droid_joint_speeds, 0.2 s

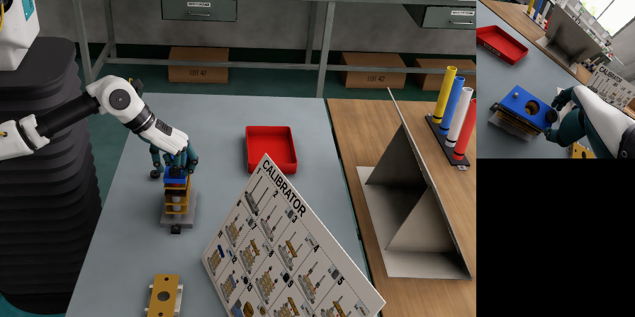R joints 0 48 119 34 -75 28, 444 -393 970, 1 1 -100, 99 -11 0, 42, tips 15 18 124, 24 75 125, 7 75 125, -10 40 66, -22 39 59. Torso joints 400. Base. Camera 498 -1347 1683, 8 81 -58, 100 -8 3

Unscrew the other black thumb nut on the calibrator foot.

[0.34, -0.86, -0.06, -1.22, -0.82, 0.56, 0.56, 0.000, 0.000, 0.000, 0.000, 0.000, 0.000, 0.000, 0.000, 0.000, 0.000, 0.000, 0.000, 0.000, 0.000, 0.000, 0.000, 0.000, 0.000, 0.00]
